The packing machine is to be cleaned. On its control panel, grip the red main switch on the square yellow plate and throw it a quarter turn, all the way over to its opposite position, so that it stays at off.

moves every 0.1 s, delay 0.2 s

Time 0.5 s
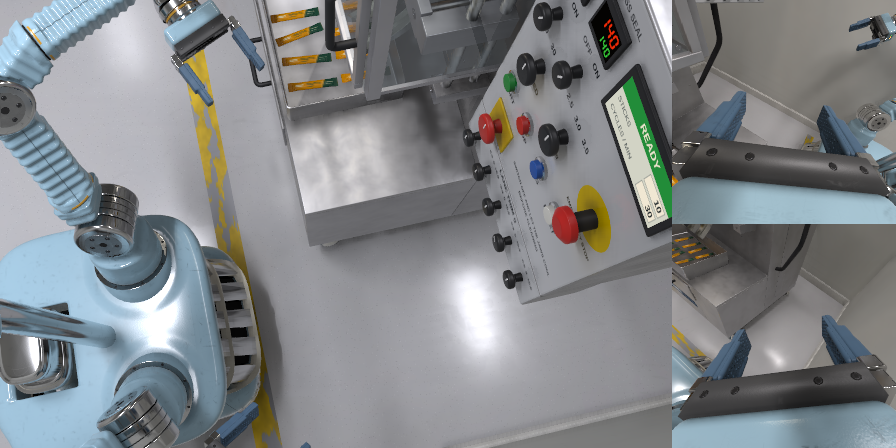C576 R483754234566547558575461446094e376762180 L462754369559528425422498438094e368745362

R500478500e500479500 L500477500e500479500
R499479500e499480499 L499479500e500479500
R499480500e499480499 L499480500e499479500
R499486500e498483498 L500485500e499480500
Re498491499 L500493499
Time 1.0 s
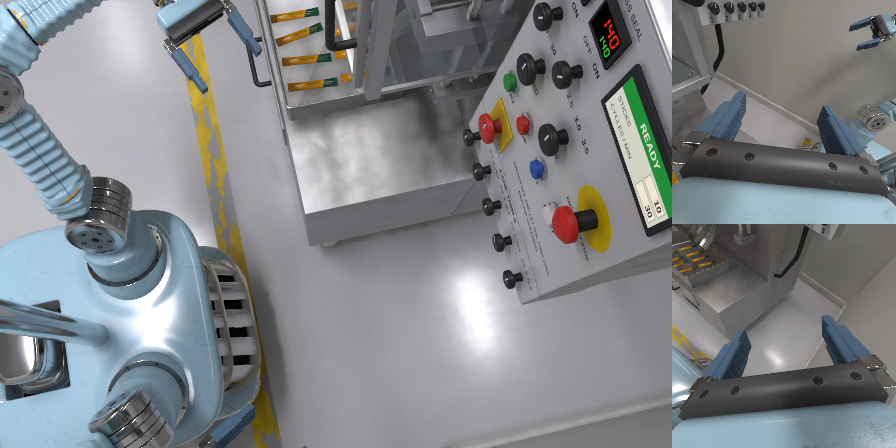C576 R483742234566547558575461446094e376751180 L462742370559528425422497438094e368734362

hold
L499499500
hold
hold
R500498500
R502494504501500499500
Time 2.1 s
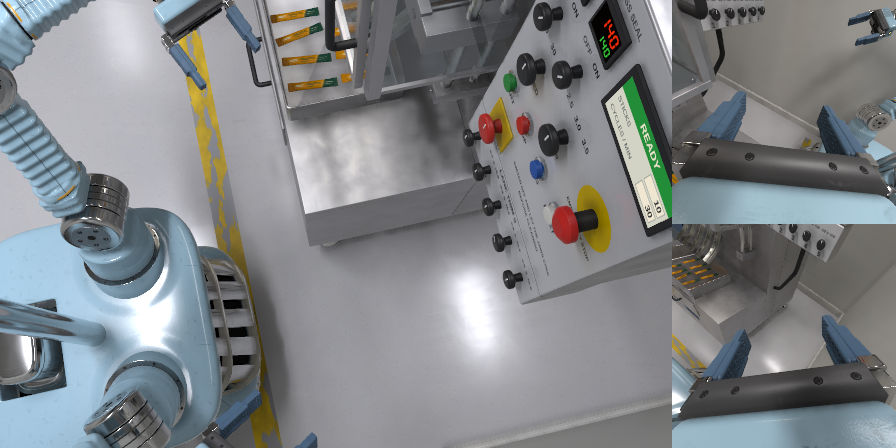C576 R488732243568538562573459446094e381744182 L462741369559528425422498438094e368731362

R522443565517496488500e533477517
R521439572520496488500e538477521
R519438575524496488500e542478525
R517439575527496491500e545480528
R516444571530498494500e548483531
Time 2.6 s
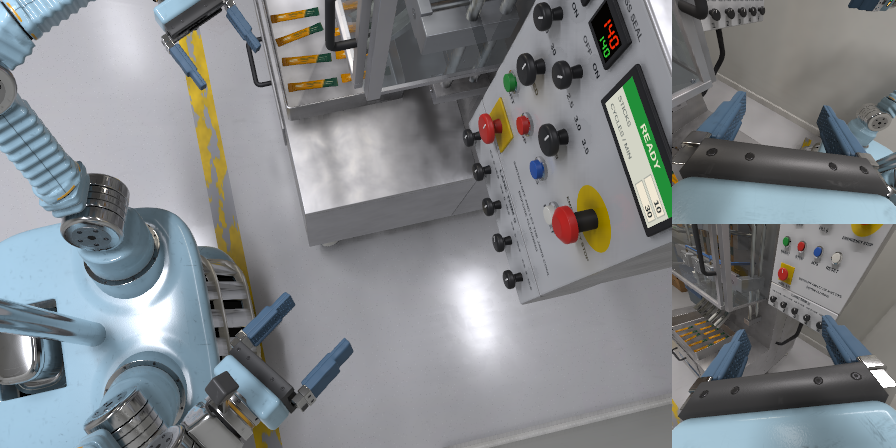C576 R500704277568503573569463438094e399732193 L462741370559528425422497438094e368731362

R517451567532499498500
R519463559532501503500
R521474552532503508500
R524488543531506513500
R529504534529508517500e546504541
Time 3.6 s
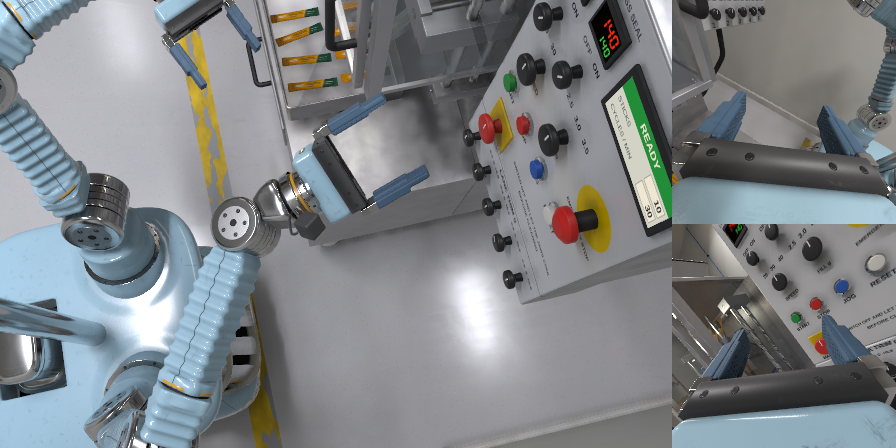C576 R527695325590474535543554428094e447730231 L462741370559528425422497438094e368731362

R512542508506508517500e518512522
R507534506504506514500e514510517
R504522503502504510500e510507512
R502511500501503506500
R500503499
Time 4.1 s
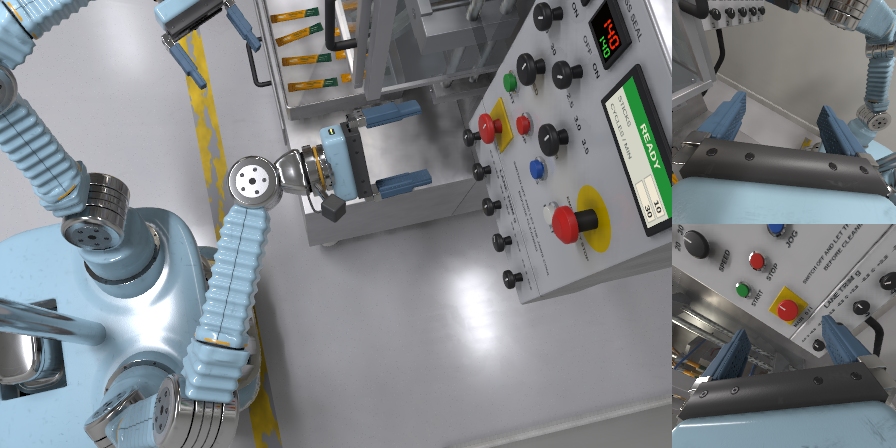C576 R533716329598499521516570431094e455735241 L462741370559528425422497438094e368731362

hold
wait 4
R498497498
hold
hold
hold
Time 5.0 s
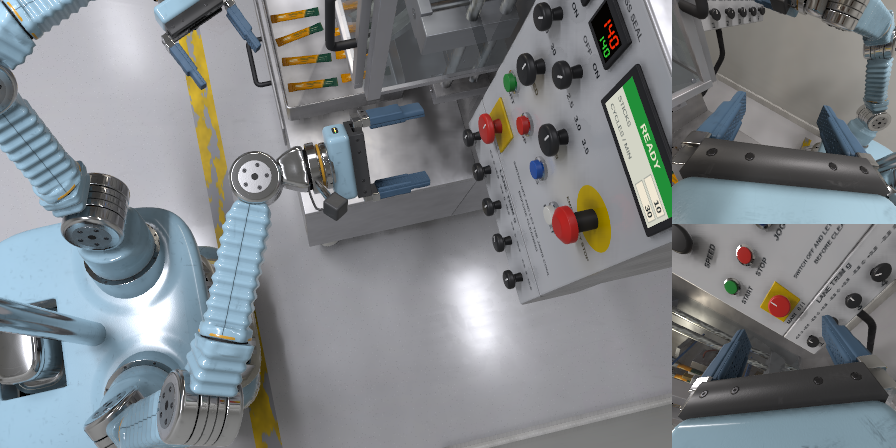C576 R533717329598501519513571431094e456735242 L462741370559528425422497438094e368731362

R510496501500500500487
R523494505500499500476
R534495507
R538494508500499499484
R536494507
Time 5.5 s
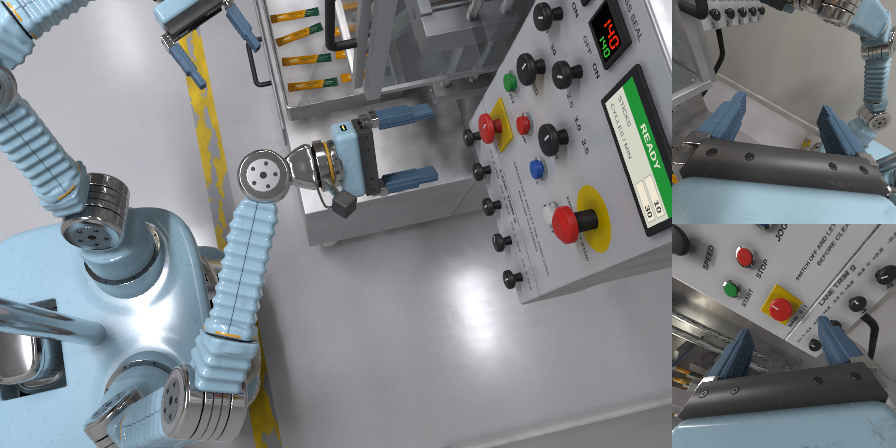C576 R540716331598501520513571431071e459739247 L463741370559528425422497438094e368731362

R531495506500500499495
R522496504
R513498502
R505498499
R501498499
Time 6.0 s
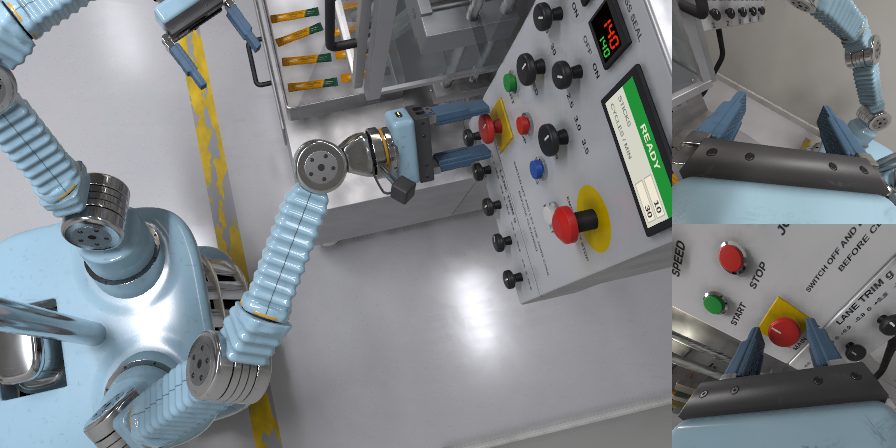C576 R556714334598501520514570430056e464746257 L463741370559528425422497438094e368731362

R499498499500500500500
R499498499500500500460
R499498499500500500460
R500498499500500500460
R499498499500500500460
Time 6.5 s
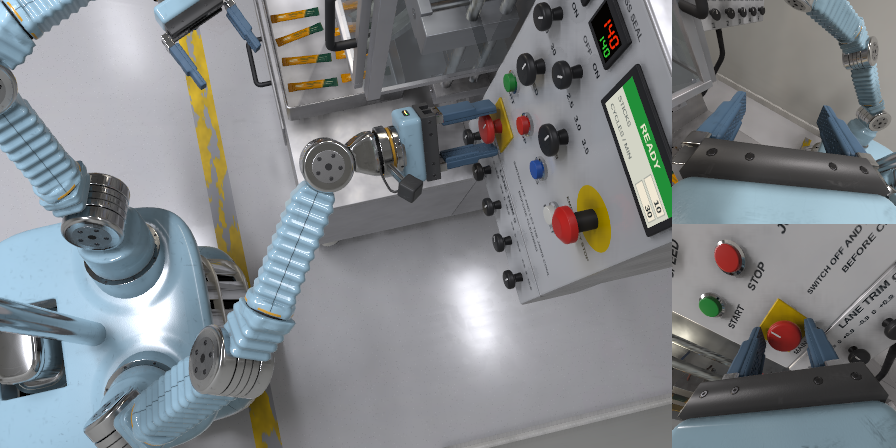C576 R557714335598501520514570430041e464746258 L462741370559528425422497438094e368731362

R499498499498500499500
R499498499487500497500
R499498499474500494500
R499498499463500491500
R499498499456500489500
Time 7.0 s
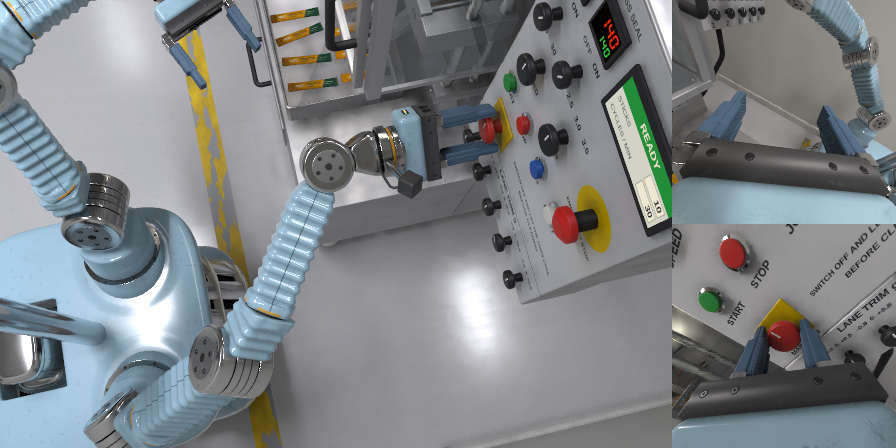C576 R557714334598501520516555418041e464746258 L462741370559528425422497438094e368731362

R499498499453500488500
R499498499452499488500
R499498499453499488500
R499498499456499489500
R499498499462499491500
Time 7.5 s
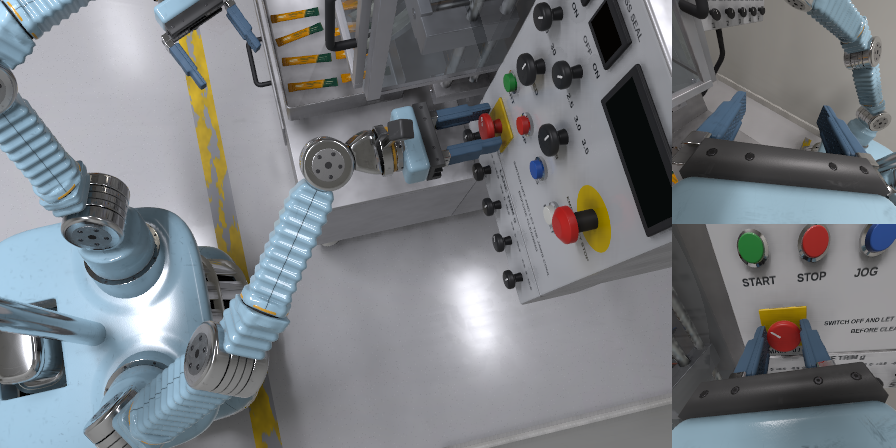C576 R557713335598499520519472406041e463745258 L462741370559528425422497438094e368731362

R499498499469500492500
R499498498479500495500
R499498498487500496500
R499498498494500498500
R499498498497500499500
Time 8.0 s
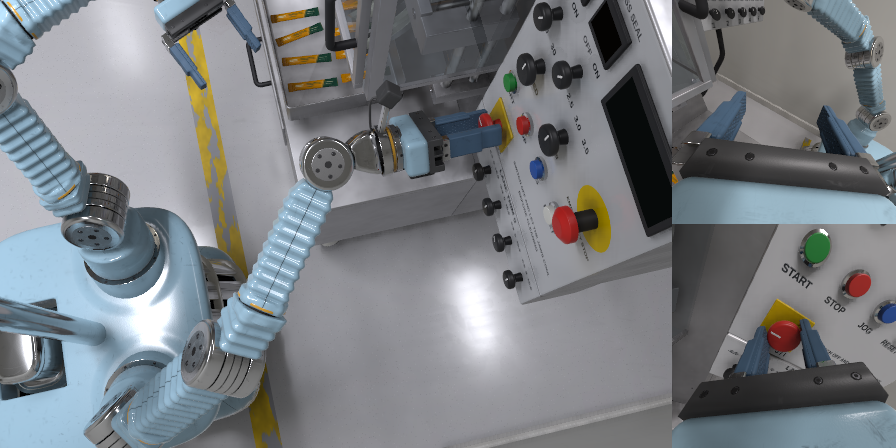C576 R557713335598498522514429431041e462744259 L462741370559528424422497438094e368731362

hold
hold
R499498498497500499514
R499498498497500499513
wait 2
R497498499500500500521
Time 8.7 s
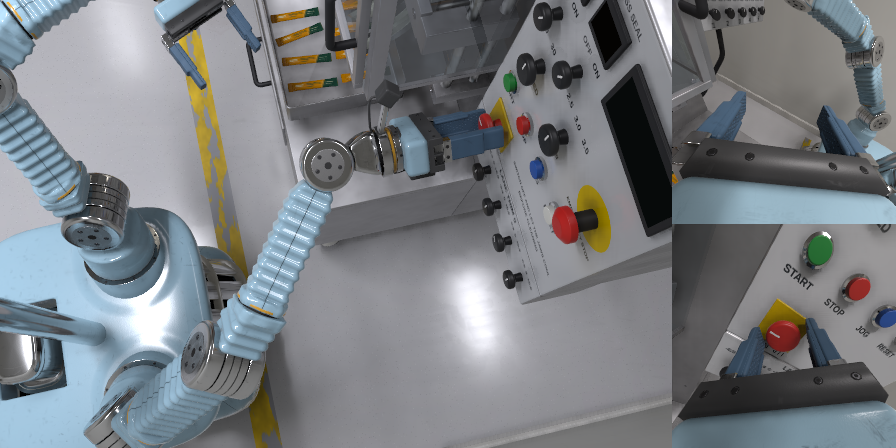C576 R557713335598498522513427433054e462744258 L462741370559528425422497438094e368731362

R489498496500500500500
R478498493500500500540
R464498489
R454499488
R451498487
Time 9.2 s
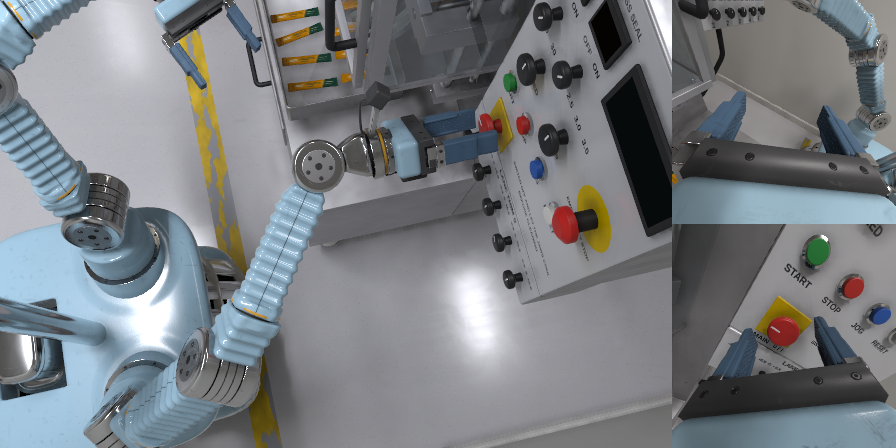C576 R550713333598498522513427433090e458739251 L462741370559528424422497438094e368731362

R453499488
R460499490
R470499493
R484499496
hold
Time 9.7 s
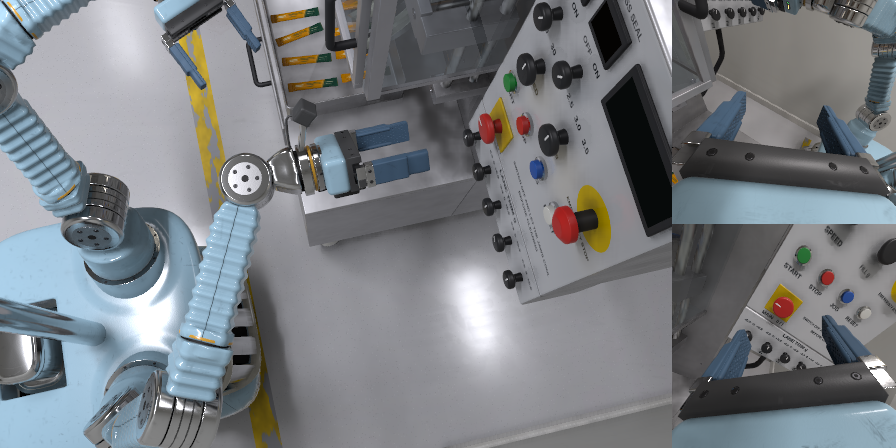C576 R527713328598497522513427433094e448731239 L462741370559528424422497438094e368731362

R499498499
hold
hold
hold
hold
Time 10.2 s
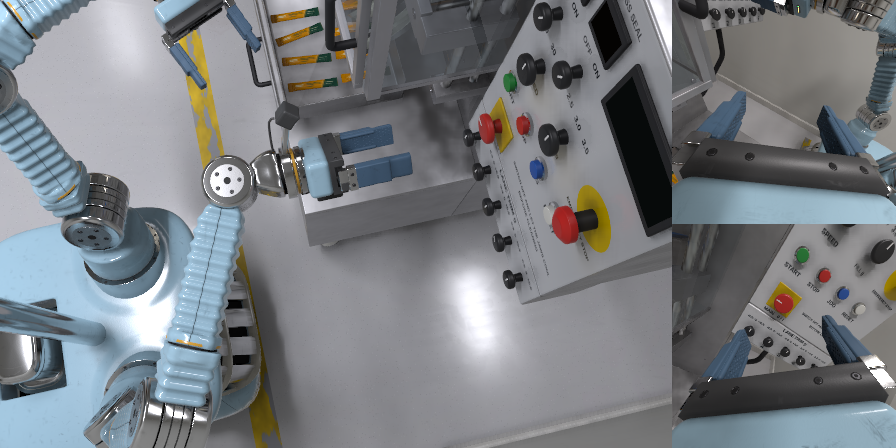C576 R525713327598498522513427433094e447730239 L462741370559528425422497438094e368731362

hold
hold
hold
hold
hold
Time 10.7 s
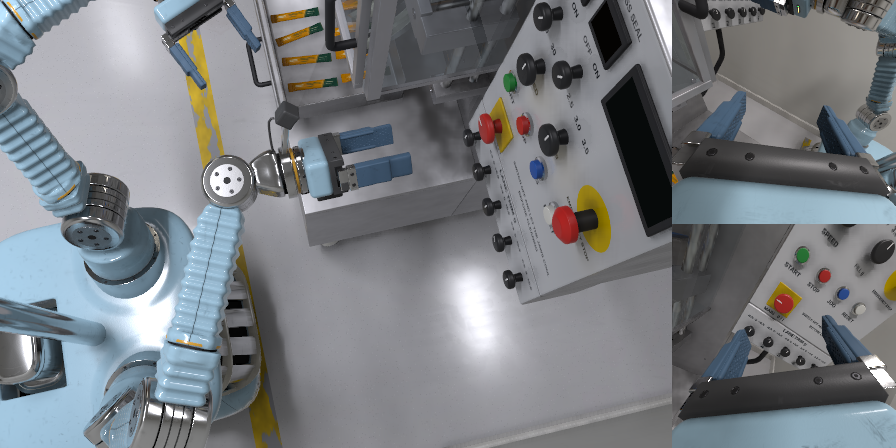C576 R525713327598498522513427433094e447730239 L462741370559528425422497438094e368731362

hold
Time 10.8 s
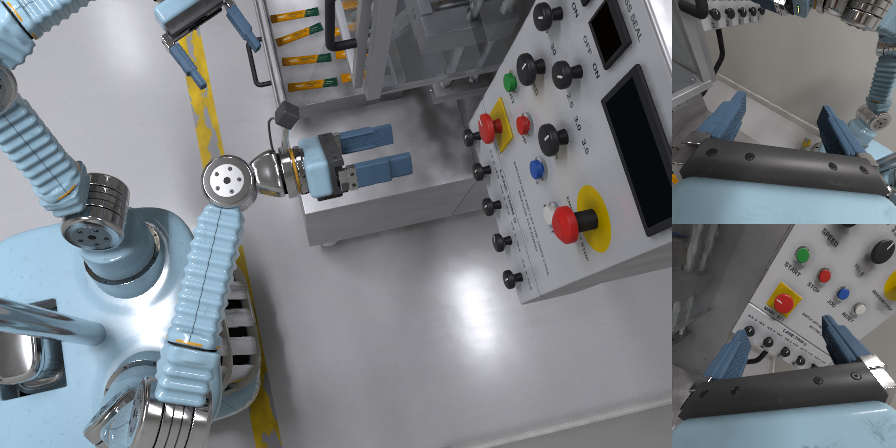C576 R525713327598498522513427433094e447730239 L462741370559528425422497438094e368731362

hold
hold
hold
hold
hold
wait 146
done
